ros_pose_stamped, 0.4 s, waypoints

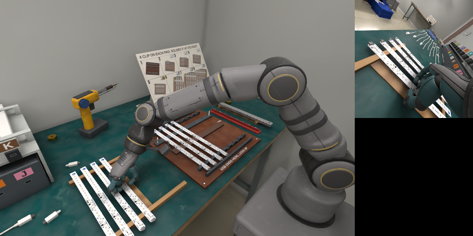R 417 379 -1, 0 0 -100, -1 100 0, 10, tips 15 23 91, 14 55 91, 6 36 62. Base. Camera 61 520 450, 62 -59 -52, -68 -74 2
pose: {position: {x: 0.4166, y: 0.3788, z: -0.0008}, orientation: {x: -0.005, y: 1.000, z: 0.001, w: 0.000}}
gripper: {position: 0.0103}
thumb: {thumb_x: 0.0148, thumb_y: 0.0230, thumb_z: 0.0908}
index: {index_x: 0.0145, index_y: 0.0555, index_z: 0.0913}
middle: {middle_x: 0.0056, middle_y: 0.0362, middle_z: 0.0622}
base: {forward: 0.0000, left: 0.0000, turn_left: 0.000}

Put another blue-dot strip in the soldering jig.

pose: {position: {x: 0.4166, y: 0.3789, z: -0.0012}, orientation: {x: -0.008, y: 1.000, z: -0.001, w: -0.003}}
gripper: {position: 0.0030}
thumb: {thumb_x: 0.0148, thumb_y: 0.0257, thumb_z: 0.0899}
index: {index_x: 0.0153, index_y: 0.0496, index_z: 0.0914}
middle: {middle_x: 0.0056, middle_y: 0.0362, middle_z: 0.0624}
base: {forward: 0.0002, left: -0.0002, turn_left: 0.001}
